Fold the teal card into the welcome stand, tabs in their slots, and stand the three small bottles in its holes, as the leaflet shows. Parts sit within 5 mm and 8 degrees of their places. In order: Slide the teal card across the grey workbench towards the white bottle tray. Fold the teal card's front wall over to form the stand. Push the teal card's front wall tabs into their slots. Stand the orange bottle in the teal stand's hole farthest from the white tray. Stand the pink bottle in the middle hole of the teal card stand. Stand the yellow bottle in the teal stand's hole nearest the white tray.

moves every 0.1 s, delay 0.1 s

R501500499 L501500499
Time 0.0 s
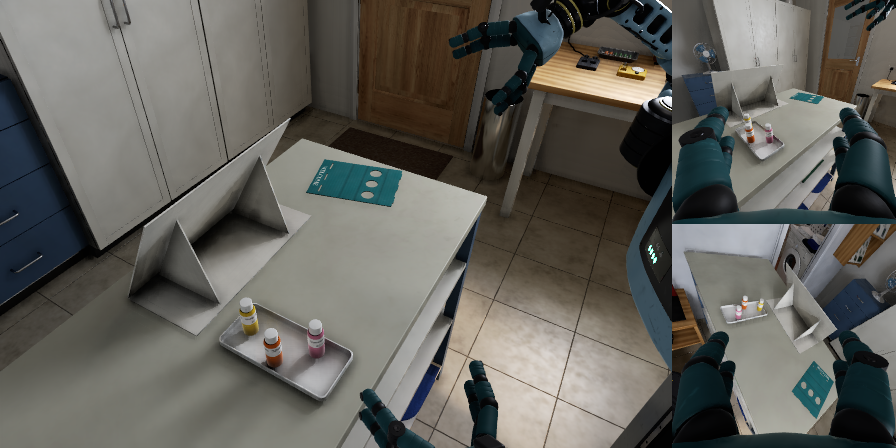C540 R559577440418555483457461582112t519434631i519566631m481566631r481434631e668587462 L526621322470507595595503530112t519566631i519434631m481434631r481566631e610653269

R501502499 L501502499
R501509499e500509500 L501509499e500509500
R501517499e500518500 L500518500e500518500
R501526499e501525499 L500527500e501525500
R500530500e502527498 L500530500e502526501
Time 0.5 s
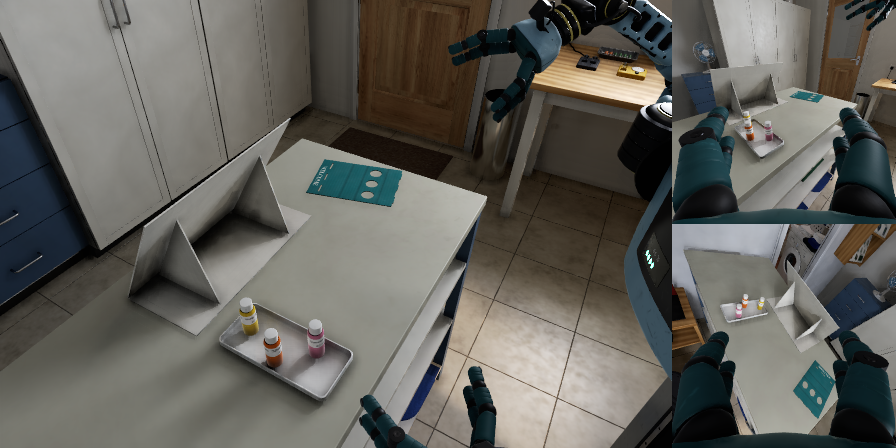C540 R559581439418555483457461582112t519434631i519566631m481566631r481434631e668589462 L526626322470507595595503530112t519566631i519434631m481434631r481566631e610656269

R500529500e502527499 L501529499e502526501
R501527499e501526499 L501527499e501526501
R501524499e500525500 L501524499e500526500
R501519499e497524503 L500519499e497525499
Re496517503 L500511499e497518498
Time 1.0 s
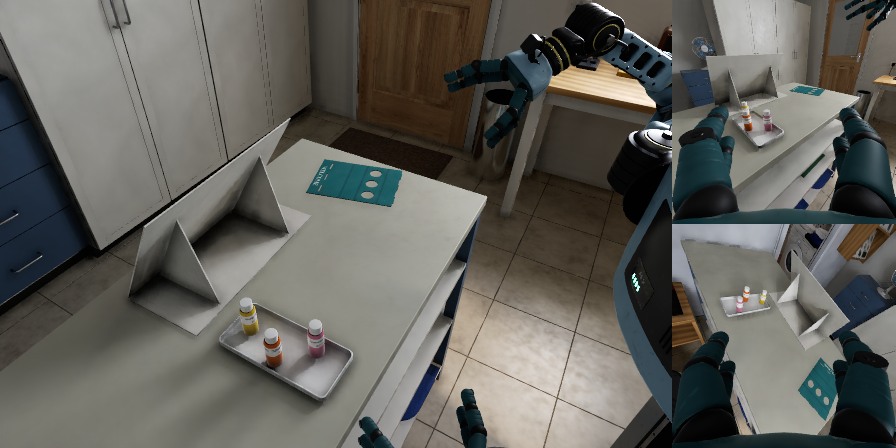C540 R559593439418555483457461582112t519434631i519566631m481566631r481434631e669601461 L526638322470507595595503530112t519566631i519434631m481434631r481566631e611667270

hold
R500501499
hold
hold
B500498496
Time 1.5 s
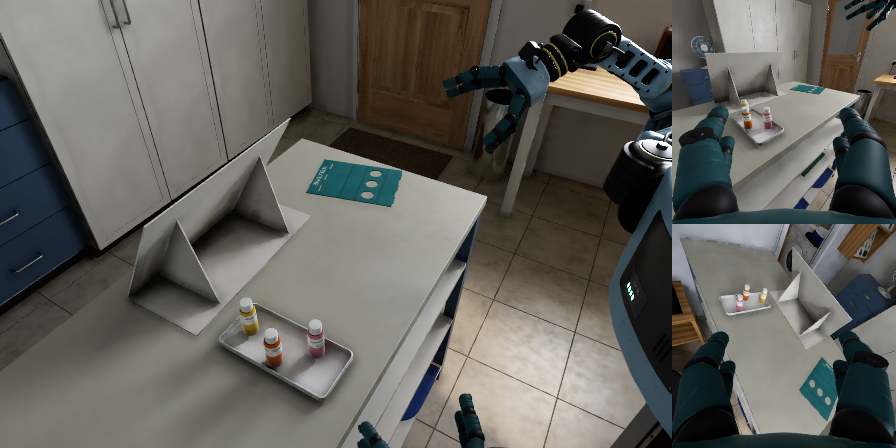C540 R558595439418555483457461582112t519434631i519566631m481566631r481434631e668605462 L526640322470507595595503530112t519566631i519434631m481434631r481566631e610672269

L501500500 B501494484
B503488466
B504482451
R501501504 B504477440
B503475434
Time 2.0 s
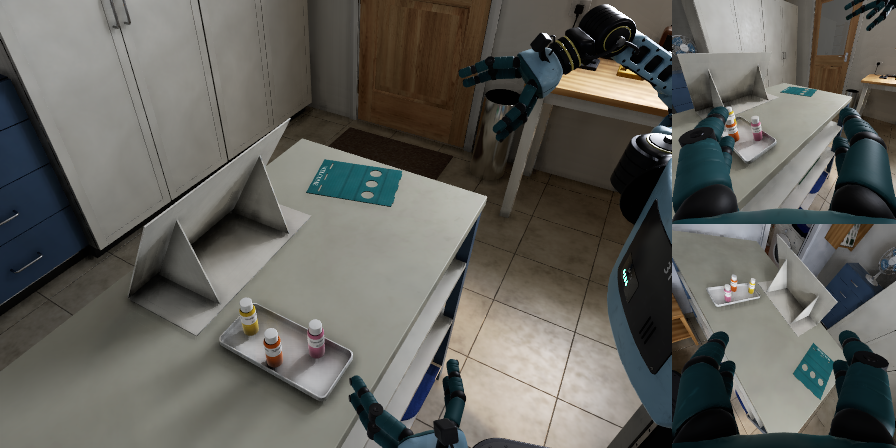C540 R568595453417555492467461586112t519434631i519566631m481566631r481434631e677605463 L523640340481507598598503519112t519566631i519434631m481434631r481566631e602672277

B503475434
B504477439
B503481449
B502487464
B501494482
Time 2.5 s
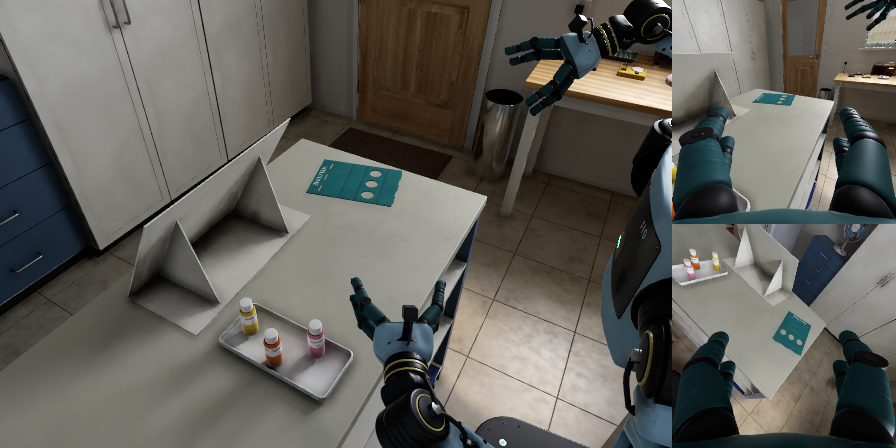C540 R594595478417555510486462591112t519434631i519566631m481566631r481434631e703605463 L524640378503507600600503497112t519566631i519434631m481434631r481566631e587672298

hold
hold
hold
hold
R494506504499501500500t500502500i500498500m500498500r500502500 L494495504499498499500
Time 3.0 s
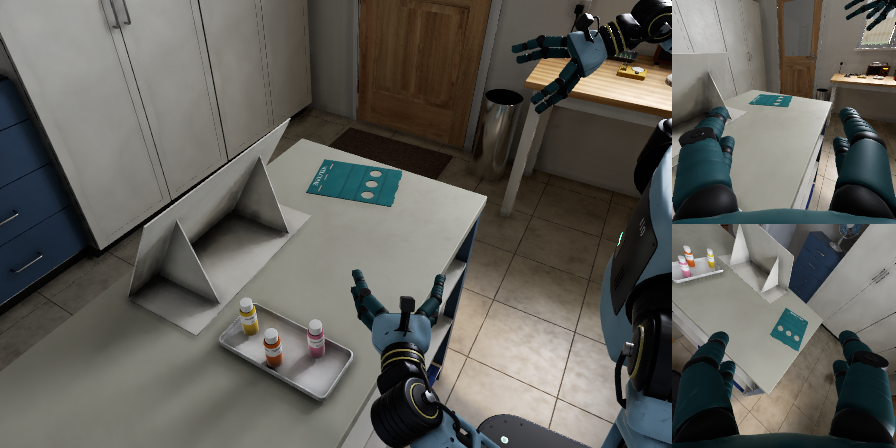C540 R596595479417555512488461591112t519434631i519566631m481566631r481434631e706605462 L524640379505507600600503495112t519566631i519434631m481434631r481566631e586672301

R484512507498502499500t500505500i500495500m500495500r500505500 L485491507497495499500
R471521512496504499500 L473485511495491498500
R461527517495506498500t500505500i500496500m500496500r500504500 L463480515494488497500
R454533522494507498500t500501500i500499500m500499500r500501500 L455475518493485496500
R450536523493507498500t500507502i500489503m500489503r500511503 L452472520492483495500e451485511
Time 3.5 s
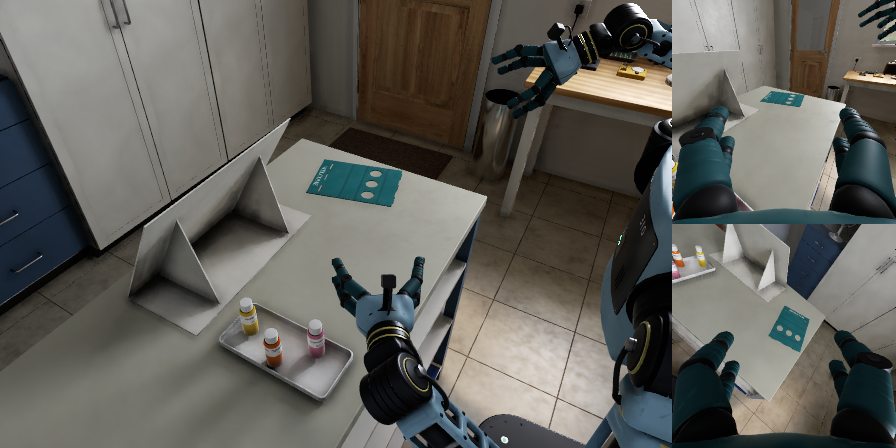C540 R586602484419557513492466594104t519440631i519561631m481561631r481439631e702600468 L515634384495513599600500505112t519566631i519434631m481434631r481566631e577670302

R449538523493508499500t500502500i500498500m500498500r500502500 L450470521492482495500e449481515
R449539523493508499500t500508501i500488502m500488502r500512502 L449470521492482496500e449477519
R449539523493508499500t500515501i500477501m500477501r500523501 L449470521492482496500e450473522
R449540522493508498500t500498499i500503499m500503499r500497499 L450469520491482496500e452469525
R449539523493508498500 L450469520491481496500e455466528
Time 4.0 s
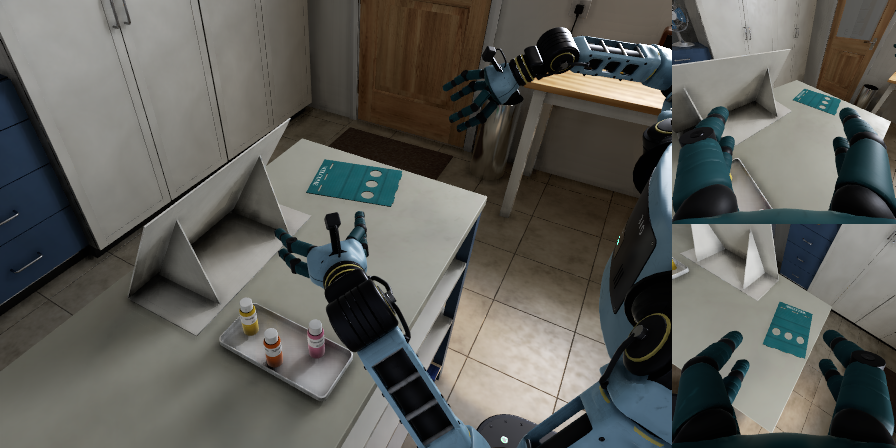C540 R563619494422561515501477597077t519452633i519545634m481545634r481455634e684599485 L492623394473527592595495530112t519566631i519434631m481434631r481566631e555661308

R449539523493508498500i500515497m500515497r500485497 L450469521491481496500e458462531
R449539523493508499500 L450469521492481496500e462458534
R449539523494509499500 L450469521492482496500e466454536
R449538523494509499500 L451470521491482496500e471451538
R449538523494508498500 L451470521491482496500e475446540
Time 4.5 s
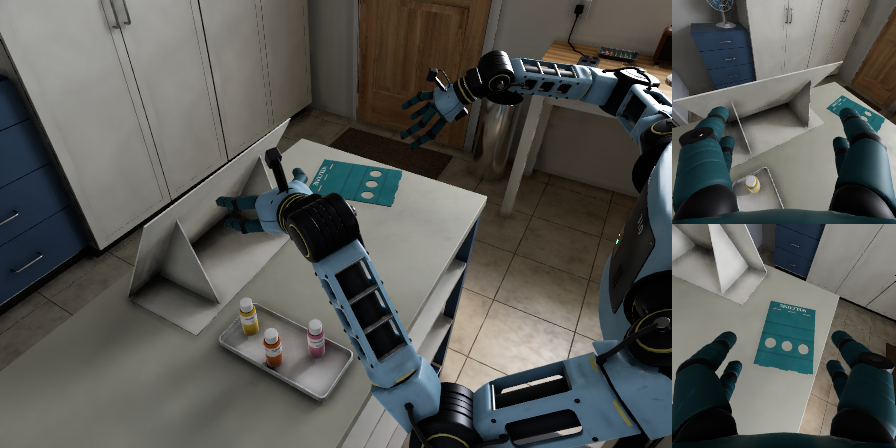C540 R540636505426566516511488599099t519442631i519558631m481558631r481442631e659612495 L469610403453541578584494554112t519566631i519434631m481434631r481566631e536644322

R449539524493508498500 L450470521491482496500e481441541
R450539524493508498500 L451470522492482496500e486433539
R451540522494508499500 L455472521492484497500e492427533
R454541520495507499500 L460475517493485498500
R464542515497506499500 L469480510494488499500
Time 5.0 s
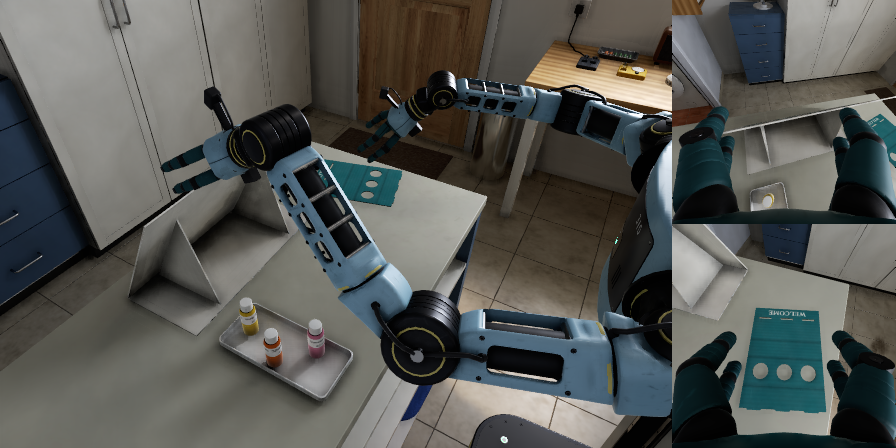C540 R518654516430570516522499598100t519442631i519558631m481558631r481442631e635622494 L446599413440554558568497573112t519566631i519434631m481434631r481566631e528618339

R475542509 L480485506496491499500e510448524
R485535504 L490491503
R492526502
R496515500
hold
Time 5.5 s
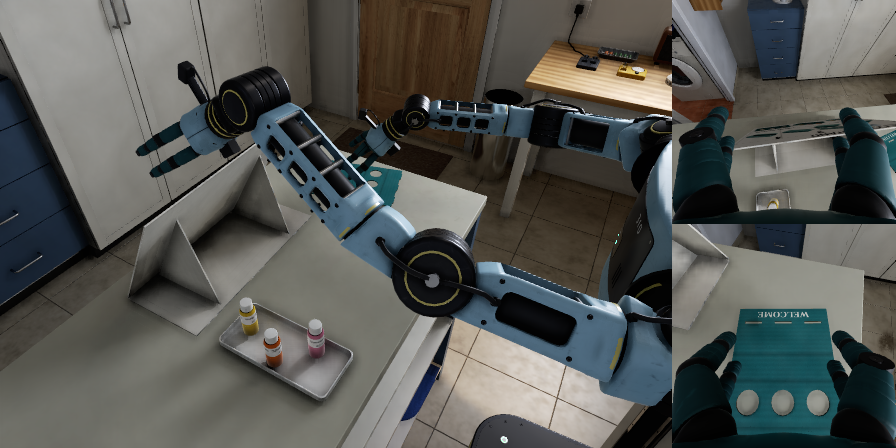C540 R509670520432571517526501597100t519442631i519558631m481558631r481442631e620627488 L439594415435558550561500580112t519566631i519434631m481434631r481566631e530598347

R500501499
L502500498
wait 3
L502500497
R502498498 L503500496
hold
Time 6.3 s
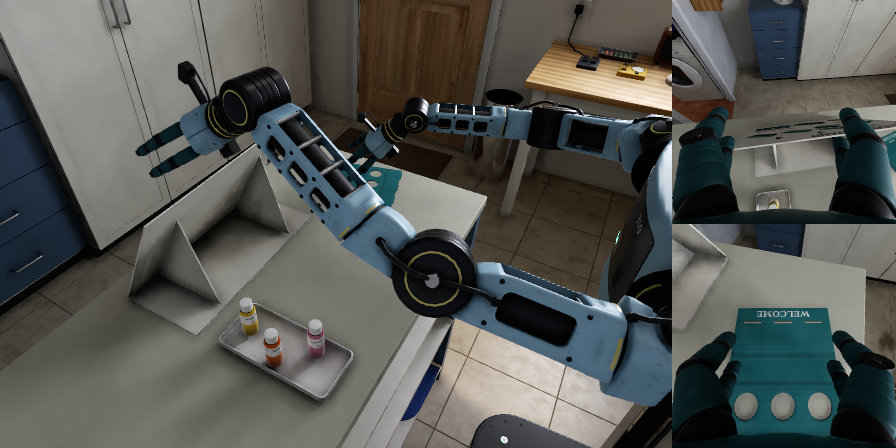C540 R508671520432571518526501597100t519442631i519558631m481558631r481442631e620628487 L439594415435558550560500580112t519566631i519434631m481434631r481566631e530598347

R502498498 L503499498
hold
hold
hold
R499507499
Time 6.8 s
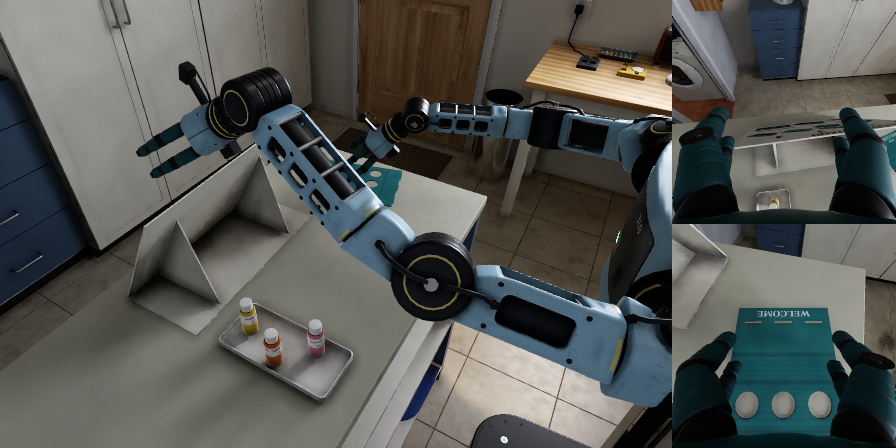C540 R508670519432571518526501597100t519442631i519558631m481558631r481442631e620628487 L439594415435558549560500580112t519566631i519434631m481434631r481566631e530598347

R497515499
R496521499
R496522499 L502500498
R498519499500499500500
R499515498
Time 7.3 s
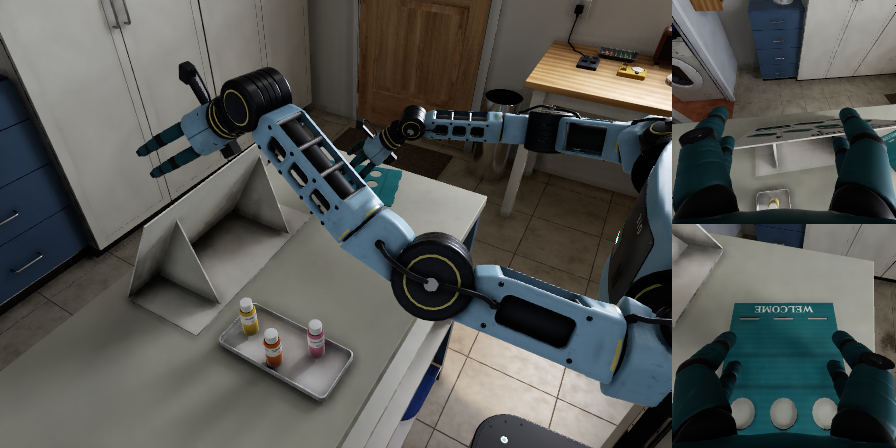C540 R507677520432571518526501597100t519442631i519558631m481558631r481442631e618630485 L439594415435558550560500580112t519566631i519434631m481434631r481566631e530599347

R501508499
hold
hold
hold
Rm500499500r500501500
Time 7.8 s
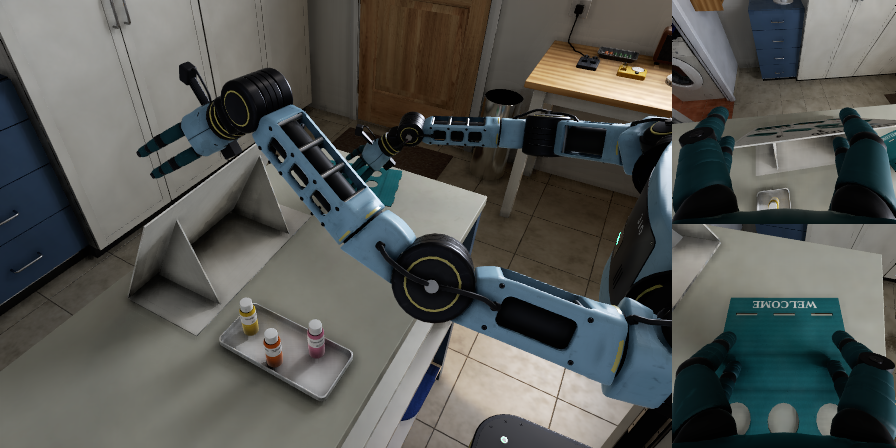C540 R506680520431571517525501597100t519442631i519558631m481558631r481441631e616631484 L439594415435557550560500580112t519566631i519434631m481434631r481566631e530599346

R502503498
R506503492500501499500
R512503484499502499500
R520503475499503498500
R525503467499504497500m500498501
R529503462499504496500
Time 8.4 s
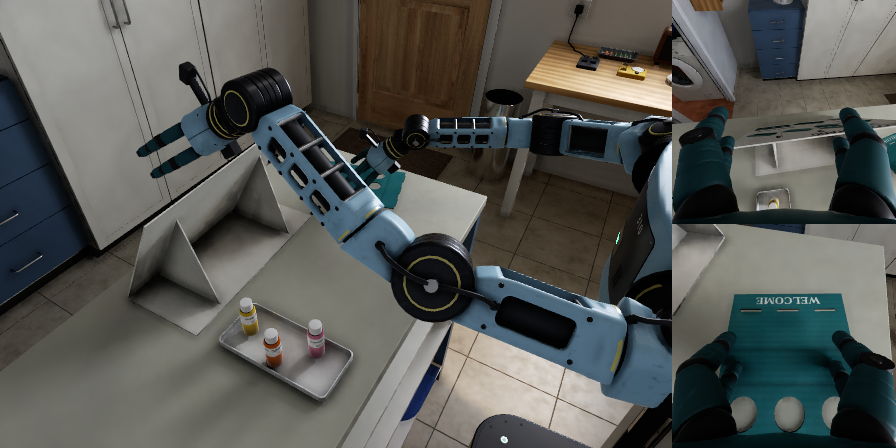C540 R511680514433572518528501596100t519442631i519558631m481560630r481443631e621631486 L439594415435558550561500580112t519566631i519434631m481434631r481566631e530599346

R530503460498504496500m500497501
R530503460498504496500r500499501
R529503460498505496500m500496501
R529504460498505496500
R529504460498505496500
